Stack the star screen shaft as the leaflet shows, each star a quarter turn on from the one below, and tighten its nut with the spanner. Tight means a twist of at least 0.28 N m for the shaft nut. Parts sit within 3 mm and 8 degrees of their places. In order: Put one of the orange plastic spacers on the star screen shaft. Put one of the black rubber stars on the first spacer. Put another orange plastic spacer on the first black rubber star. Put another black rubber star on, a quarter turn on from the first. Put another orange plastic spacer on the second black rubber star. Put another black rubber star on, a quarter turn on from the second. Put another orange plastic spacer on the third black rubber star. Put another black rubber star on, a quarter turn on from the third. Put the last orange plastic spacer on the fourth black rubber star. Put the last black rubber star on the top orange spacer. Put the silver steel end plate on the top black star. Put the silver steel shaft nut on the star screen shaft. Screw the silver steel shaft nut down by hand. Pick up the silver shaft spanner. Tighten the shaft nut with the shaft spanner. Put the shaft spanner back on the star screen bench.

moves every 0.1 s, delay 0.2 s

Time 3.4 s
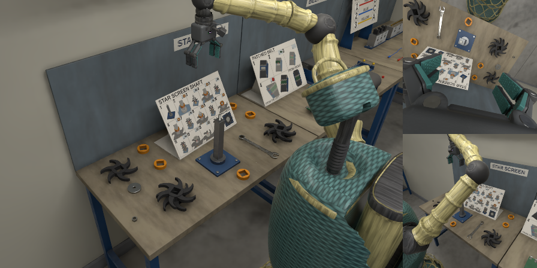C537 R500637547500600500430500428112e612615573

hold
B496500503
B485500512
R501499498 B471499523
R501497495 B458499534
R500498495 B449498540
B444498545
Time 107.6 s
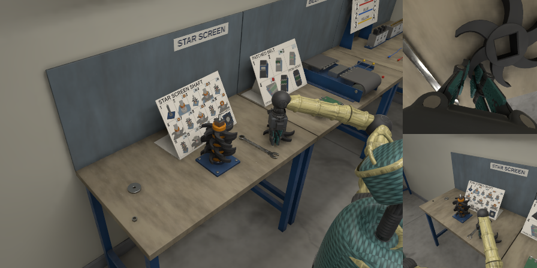C537 R590759587500600500600500506014e706731575

R470460475502499499500
R468459473503499499500
R468459471503499500500
R468460471502499500500
R469462475502499500500
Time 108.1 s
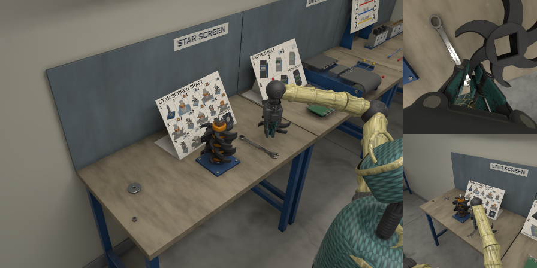C537 R578739577501600503600499507014e694710576

R470464479502499500500
R469466478502499500500
R467464474503499500500
R465463475503499501500
R464465478502499501500e464467485
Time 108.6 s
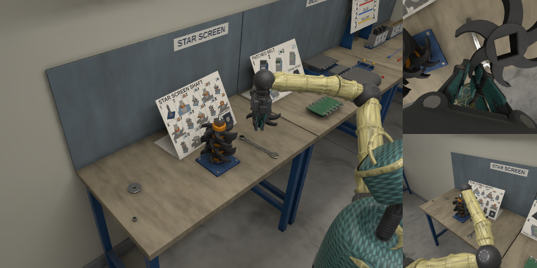C537 R561719563501600506600498509014e677686572

R463467478502499500500e462469484
R463467476503499500500e461469482
R461468475503499500500
R459471476502499500500
R456477477502499500500
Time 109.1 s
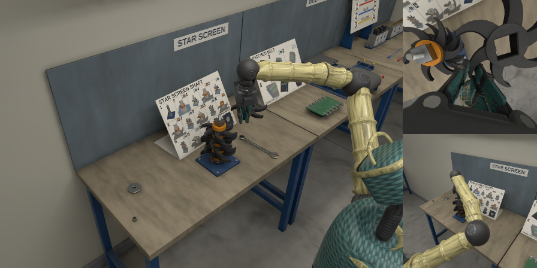C537 R541700550501599511599498510014e656667563

R456483476502499500500
R456493475502499501500
R459506477502499501500
R473522485e474502495
R487531493e489509504
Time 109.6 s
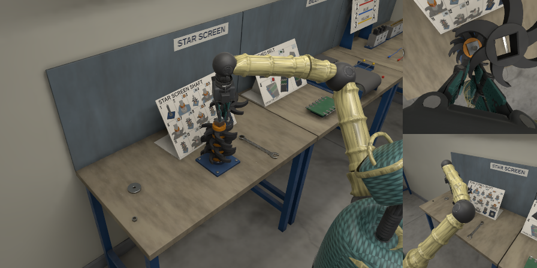C537 R517689536501599514599497512014e632654551

R498527499501500501500e498508507
R501517500
R501508499
hold
hold
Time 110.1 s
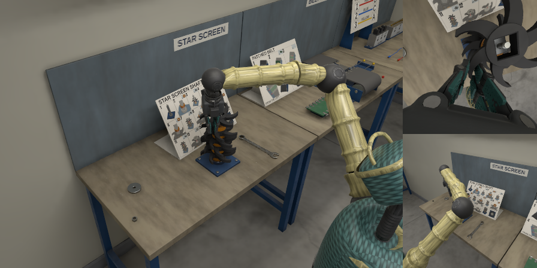C537 R509701532500599515599498512014e625656551

hold
R501503499
R501507498
R500506501
R500503504500500500500
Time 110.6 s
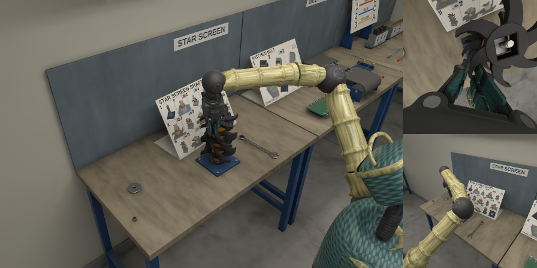C537 R510703531500599515599498512014e626657552

R500501503496500500500
R500500501492500501500
R500501500490499501500
R500503499489499501500
R499506499492500501500
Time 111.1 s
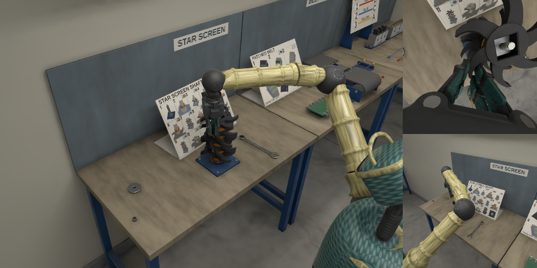C537 R510704533501600509599498512014e626659553

R499506499497500501514
R500503498500500501512
R500500499
hold
hold
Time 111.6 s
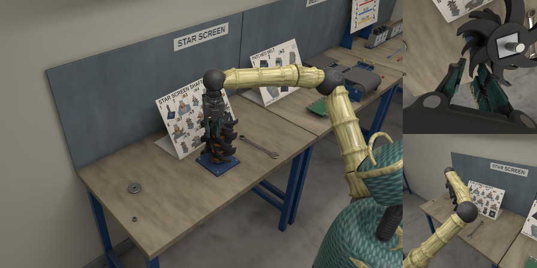C537 R510706532499600500599501513026e627663557

hold
R500491494501499500500
R497483489502498500500
R482485483505497500500
R465494480508496501500
R454507479509494501500
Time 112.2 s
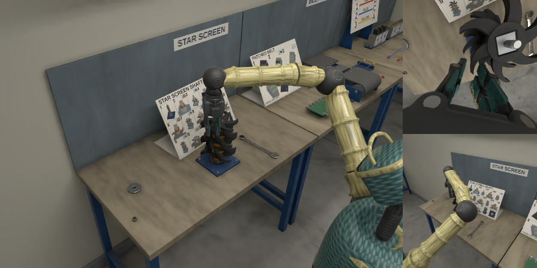C537 R509703530499600501599501514026e626660555

R453514481509493502540
R454520484509493503540e459502481
R455524487510493503540
R457525489510493503539
R458525489509492503500
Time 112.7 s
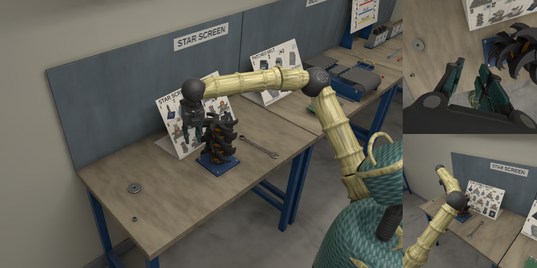C537 R487706520496599516597500525045e605656543

R458527488508492504500
R456528486508492504500
R456528486508491504500
R457528486507491504500
R458529489506491504500
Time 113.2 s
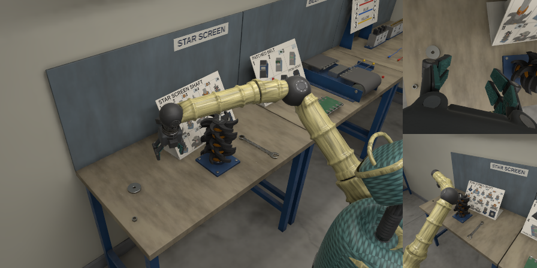C537 R463720514488594531592499538084e585660532

R458529490506491504500
R458529491505491504500
R459529492505492504500
R466527494504493504500
R476524494503494503500
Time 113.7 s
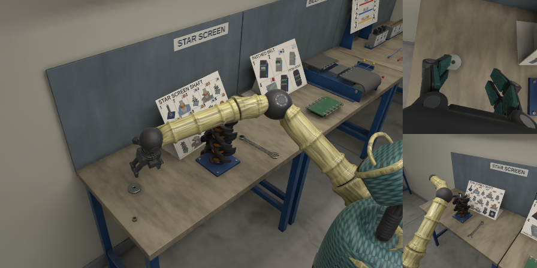C537 R440736507477589538585499553084e567669521

R488518498
R496515499501498502500
R500508501
hold
R500499500
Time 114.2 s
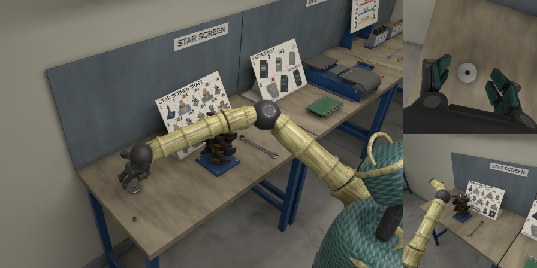C537 R428748505470587540580500560084e559677518

hold
R499500500
R497503504
R494507508
R493514510
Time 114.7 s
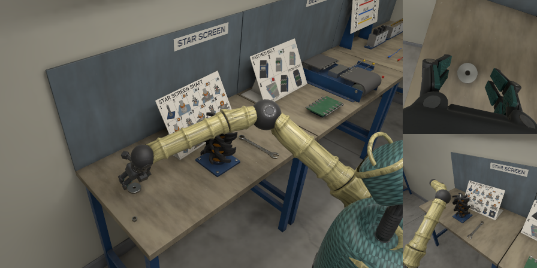C537 R428749505469586540580500560084e559677518

R494519508
R497518504
R499512501500500500500
R500506499
hold
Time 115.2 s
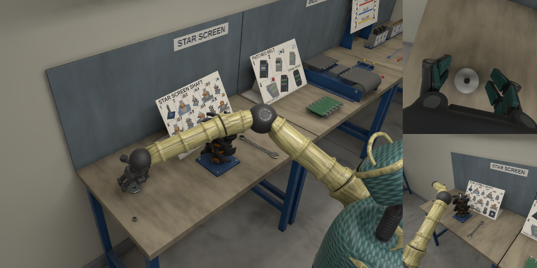C537 R426757509470586540580500560084e556682519

hold
R500499500500500500460
R500500500500500500460
R500500500500500500460
R500500500500500500460
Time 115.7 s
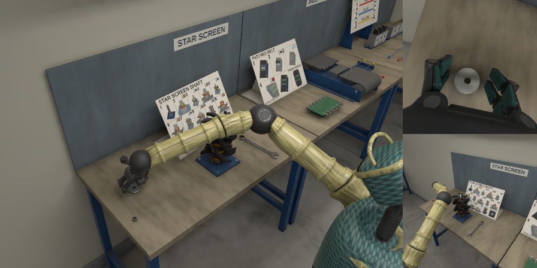C537 R425758509470586540580500560070e556683519

R500500500500500500490
R500500500500500500490
R500501500500500500490
hold
R500501500
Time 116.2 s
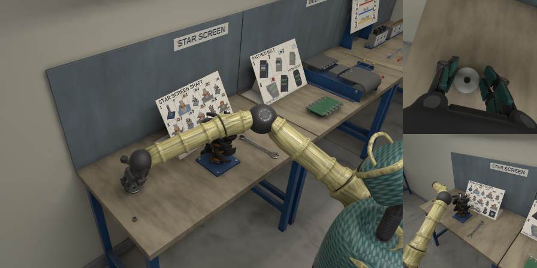C537 R426757509469587540580501560056e556683519

hold
hold
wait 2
R500491500
R502480500500499499500
R512469504500497499490
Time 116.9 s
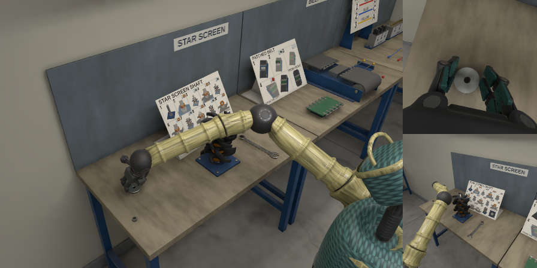C537 R426757509469587540580501560056e556682519

R523465509500496500460
R531462513500496500460
R534463514500495500472
R535465513500494500500
R538464513500493499500
